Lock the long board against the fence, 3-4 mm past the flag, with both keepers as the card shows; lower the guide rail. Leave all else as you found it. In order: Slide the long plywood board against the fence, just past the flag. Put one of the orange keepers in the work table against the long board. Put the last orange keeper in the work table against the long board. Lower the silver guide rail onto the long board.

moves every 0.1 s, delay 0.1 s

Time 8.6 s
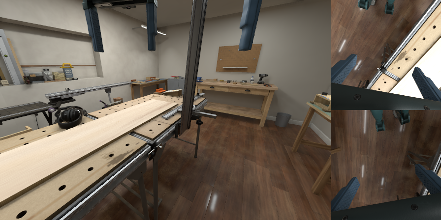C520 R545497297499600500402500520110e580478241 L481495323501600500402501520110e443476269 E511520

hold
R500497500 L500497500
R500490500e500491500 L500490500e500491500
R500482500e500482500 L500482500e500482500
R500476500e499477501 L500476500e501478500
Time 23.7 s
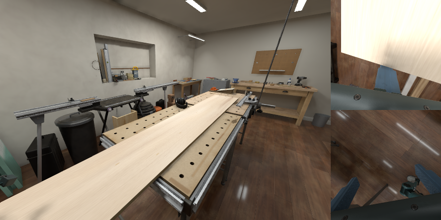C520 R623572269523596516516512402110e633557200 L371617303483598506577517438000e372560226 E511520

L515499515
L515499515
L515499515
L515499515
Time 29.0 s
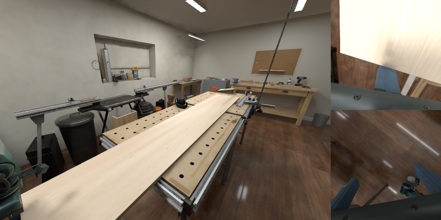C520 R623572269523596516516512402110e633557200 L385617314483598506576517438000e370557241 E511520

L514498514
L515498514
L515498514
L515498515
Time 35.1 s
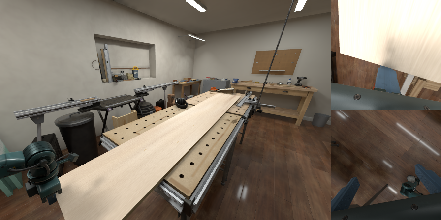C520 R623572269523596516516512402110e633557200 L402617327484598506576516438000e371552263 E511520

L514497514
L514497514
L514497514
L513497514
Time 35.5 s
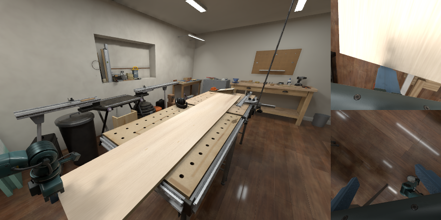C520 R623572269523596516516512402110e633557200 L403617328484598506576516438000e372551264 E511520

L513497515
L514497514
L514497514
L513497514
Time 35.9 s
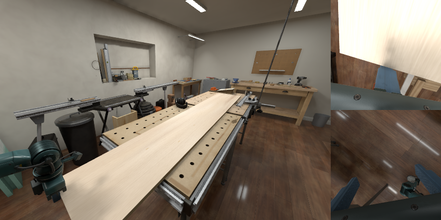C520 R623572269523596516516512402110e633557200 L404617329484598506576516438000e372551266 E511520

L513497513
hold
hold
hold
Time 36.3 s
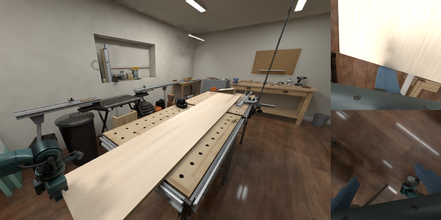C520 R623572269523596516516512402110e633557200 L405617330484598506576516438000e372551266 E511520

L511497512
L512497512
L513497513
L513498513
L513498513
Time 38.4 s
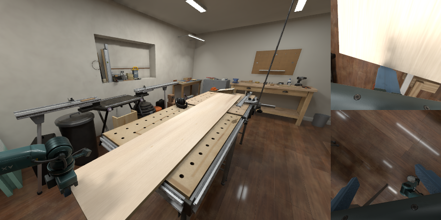C520 R623572269523596516516512402110e633557200 L410617334484598506576516438000e375549273 E511520

L515497515
L515497514
L515497515
L515497514
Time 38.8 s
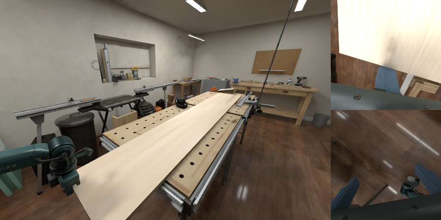C520 R623572269523596516516512402110e633557200 L412617335483598506576516438000e375549275 E511520

L515497515
L515497514
L515497515
L515497515
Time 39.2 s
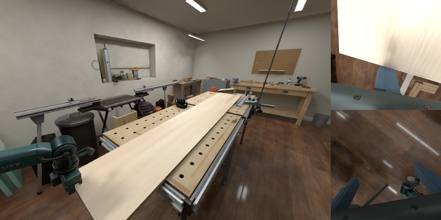C520 R623572269523596516516512402110e633557200 L413617336484598506576516438000e376549276 E511520

L515497515
L515497514
L515497514
L515497514
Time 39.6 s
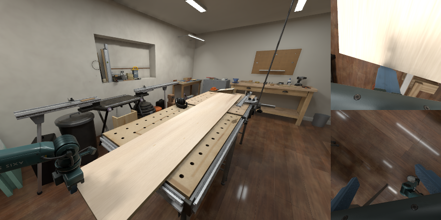C520 R623572269523596516516512402110e633557200 L414617337483598506576516438000e377549278 E511520

L515497515
L515497515
L515497515
L515497515
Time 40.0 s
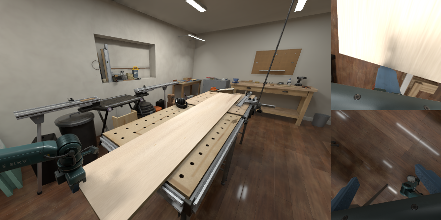C520 R623572269523596516516512402110e633557200 L415617338484598505576516438000e377548279 E511520

L515497515
L515497515
L515497515
Le505494508
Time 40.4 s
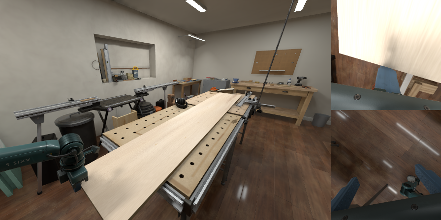C520 R623572269523596516516512402110e633557200 L417617339484598506576516438000e378548281 E511520

L513497514
hold
L512497512503501499500
hold
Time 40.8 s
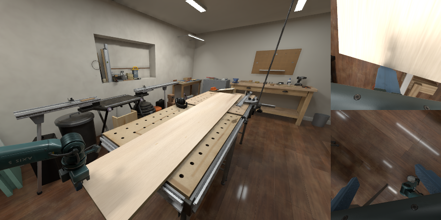C520 R623572269523596516516512402110e633557200 L417617339484598506576517438000e378547282 E511520

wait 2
L510497510
hold
L512497511
L513497511
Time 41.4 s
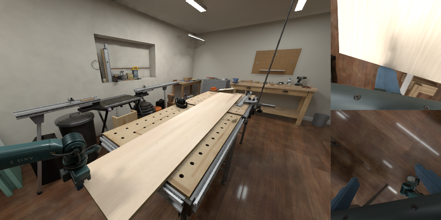C520 R623572269523596516516512402110e633557200 L418617340483598506577517438000e379547282 E511520

L514497512
L514497512
L514497512
hold
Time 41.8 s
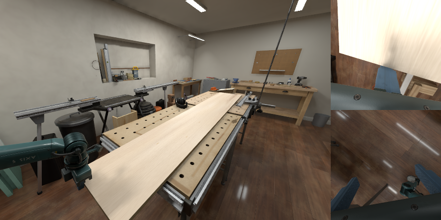C520 R623572269523596516516512402110e633557200 L419617340483598506577517438000e379546283 E511520

L512497511
hold
hold
hold
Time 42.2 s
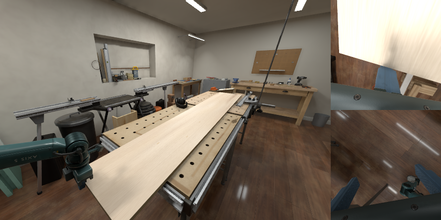C520 R623572269523596516516512402110e633557200 L420617341483598506576517438000e380546284 E511520

hold
L502498501
L496496493
L494485487
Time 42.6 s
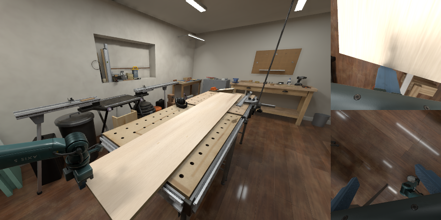C520 R623572269523596515516512402110e633557199 L419617340485598508576517437000e378547280 E511520

L495474485
L503466490501500499500
L513463494501499499500
L527466498503496497500
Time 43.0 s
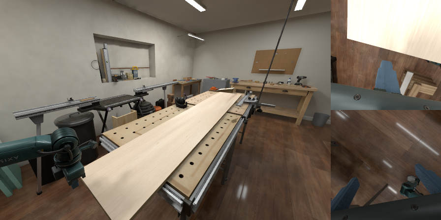C520 R623572269523596515516512402110e633557199 L419605335485598510576517438000e375546276 E511520

L539472501505494494500
L546477504506493493500
L549478505506492493500e515482524
L551478505506492493500
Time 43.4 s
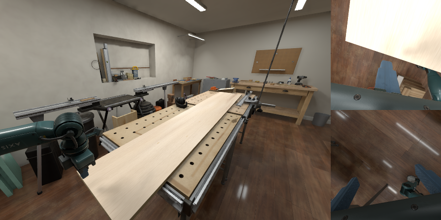C520 R623572269523596515516512402110e633557199 L435593335492598516583515446000e380541284 E511520

L551478505506493492500
L550478505506493492500
L550478505507492492500
L550477505507492493500
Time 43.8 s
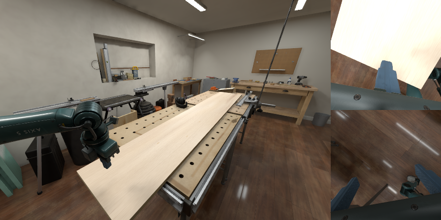C520 R623572269523596515516512402110e633557199 L457584337501597523589510456000e389534295 E511520

L547479504506493493500
L530487503504496495500e518487512
L511495501
hold
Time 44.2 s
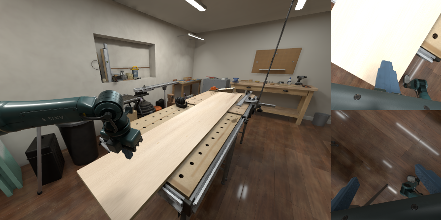C520 R623572269523596515516512402110e632557199 L472577338506595530593506465000e397529301 E511520

hold
hold
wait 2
L499501501
hold
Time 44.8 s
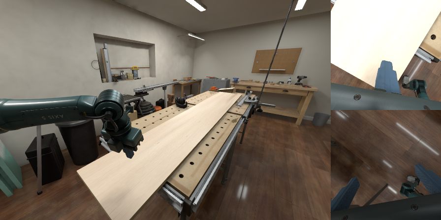C520 R623572269523596515516512402110e633557199 L472577338506595530593505464000e397529300 E511520

hold
hold
B500499499
B502495497
B505489493
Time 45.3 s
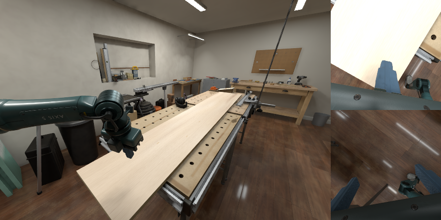C520 R623572269523596515516512402110e633557199 L472577338506595530593505464000e397529300 E511520

B508483489
B510477485
B512472482
B513468479
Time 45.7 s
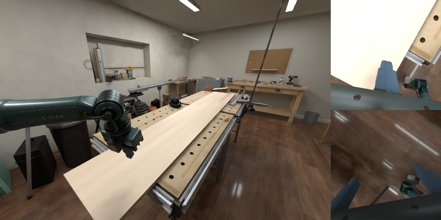C520 R623572269523596515516512402110e633557199 L472577338506595530593505464000e397529300 E511520

B514466478
B515464476
B516463476
B516463476
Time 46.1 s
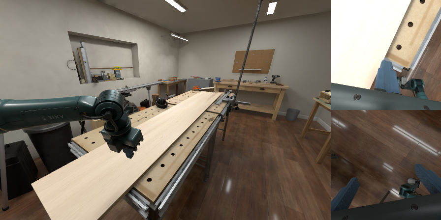C520 R623572269523596515516512402110e633557199 L472577338506595530593505464000e397529300 E511520

B515464477
B514467478
B512470480
B511474483
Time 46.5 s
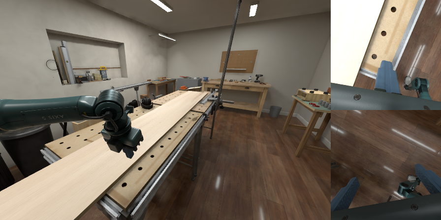C520 R623572269523596515516512402110e632557199 L472577338506595530593505464000e397529300 E511520

B509478486
B507484490
B504490493
B502496497
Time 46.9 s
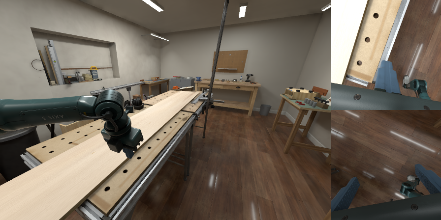C520 R623572269522596515516512402110e632557199 L472577338506595530593506464000e396529300 E511520

B504498497
B511497493
B520494487
B528491482
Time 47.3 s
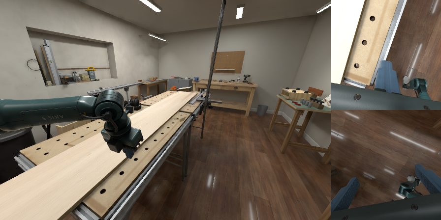C520 R623572269523596516516512402110e633557200 L472577338506595531593505464000e397529301 E511520

B536487477
L500500500 B543485472
B549482467
B554481463
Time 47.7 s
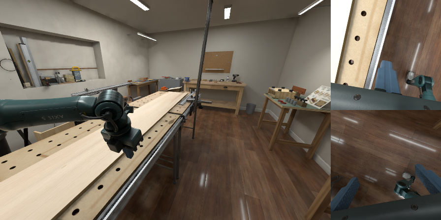C520 R623572269523596515516512402110e633557199 L472577338506595531593505464000e397529300 E511520

B559479461
B562477459
B565476457
B567475454
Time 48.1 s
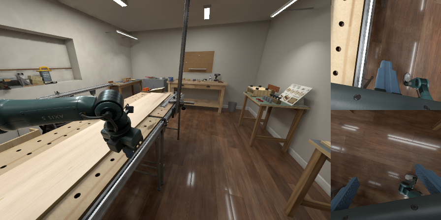C520 R623572269523596515516512402110e633557199 L472577338506595530593505464000e397529300 E511520

B568475454
B568475454
B567475455
B565476456
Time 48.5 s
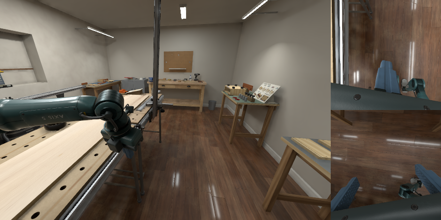C520 R623572269523596515516512402110e633557199 L472577338506595530593505464000e397529300 E511520

B562477459
B558479461
B553481464
B547484468
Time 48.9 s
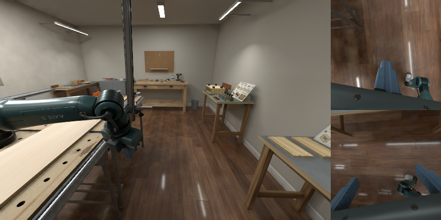C520 R623572269523596515516512402110e632557199 L472577338506595530593505464000e397529300 E511520

B541486473
B534488477
B526491482
B518494488
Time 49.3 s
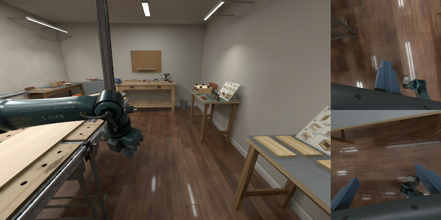C520 R623572269523596515516512402110e632557199 L472577338506595530593505464000e396529300 E511520

B510497494
B505499498
B505500500
B509500500
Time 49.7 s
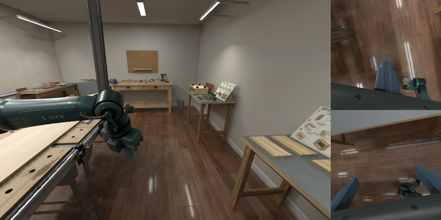C520 R623572269523596515516512402110e633557200 L472577338506595531593505464000e397529301 E511520

B515500500
B521500501
B526501501
B531501501
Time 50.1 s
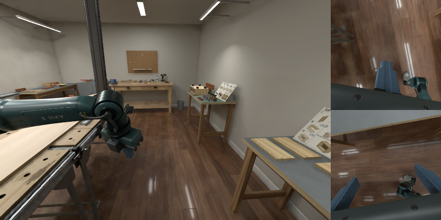C520 R623572269523596515516512402110e632557200 L472577338506595531593505464000e397529300 E511520

B536501501
B541500501
B545500501
B549501502
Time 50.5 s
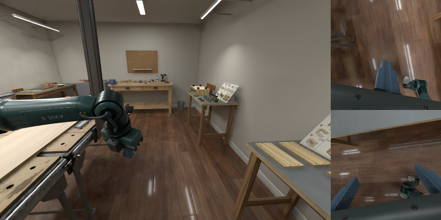C520 R623572269523596515516512402110e633557199 L472577338506595531593505464000e397529300 E511520

B553501502
B557501502
B561501502
B564501502
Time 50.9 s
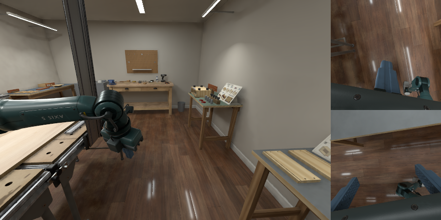C520 R623572269523596515516512402110e632557200 L472577338506595531593505464000e397529300 E511520

B566501502
B569501502
B572501502
B573501502
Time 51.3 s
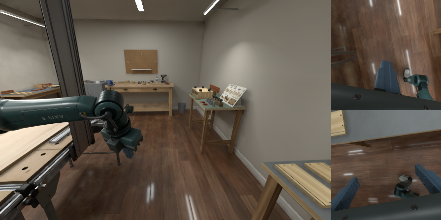C520 R623572269523596515516512402110e633557200 L472577338506595531593505464000e397529300 E511520

B575502503
B576502503
B577501503
B577501502
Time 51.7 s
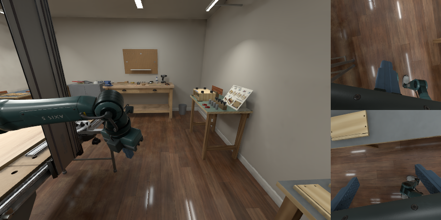C520 R623572269523596515516512402110e633557199 L472577338506595530593505464000e397529300 E511520

B577501502
B576502502
B576502503
B574501503
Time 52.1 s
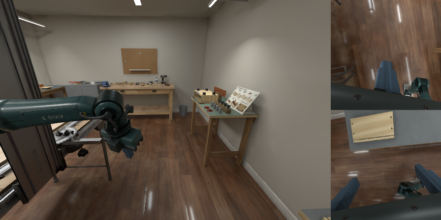C520 R623572269523596515516512402110e633557199 L472577338506595530593505464000e397529300 E511520

B573501502
B571501502
B569501502
B566501502
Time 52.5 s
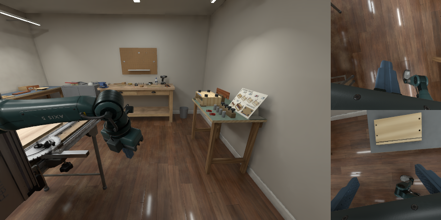C520 R623572269523596515516512402110e633557199 L472577338506595530593505464000e397529300 E511520

B563501502
B560501502
B556501502
B552501502
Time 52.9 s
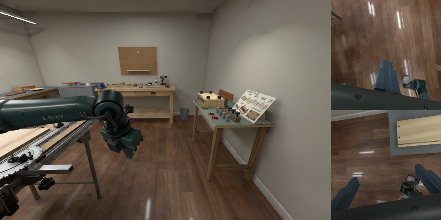C520 R623572269523596515516512402110e632557199 L472577338506595530593505464000e397529300 E511520

B548501502
B544501501
B539501501
B534501501
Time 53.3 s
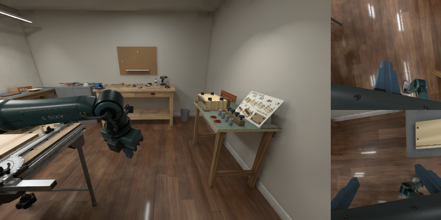C520 R623572269523596515516512402110e632557199 L472577338506595530593505464000e397529300 E511520

B529500501
B524500501
B519500501
B514500501
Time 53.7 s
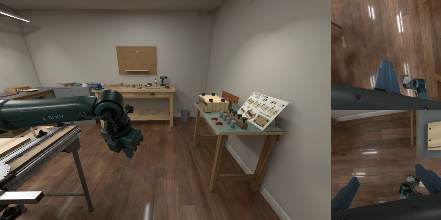C520 R623572269523596515516512402110e632557199 L472577338506595530593505464000e396529300 E511520

B509500500
hold
B505499504
B511497511
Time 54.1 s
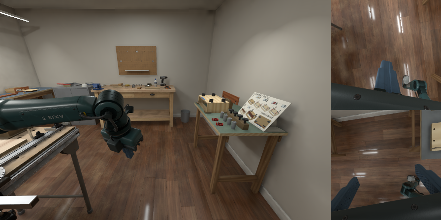C520 R623572269523596515516512402110e633557200 L472577338506595531593505464000e397529301 E511520

B519494519
B527492526
B535491533
B541489539
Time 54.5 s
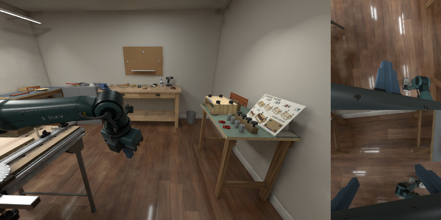C520 R623572269523596516516512402110e632557200 L472577338506595531593505464000e397529301 E511520

B547487545
B553486550
B558486555
B562485560
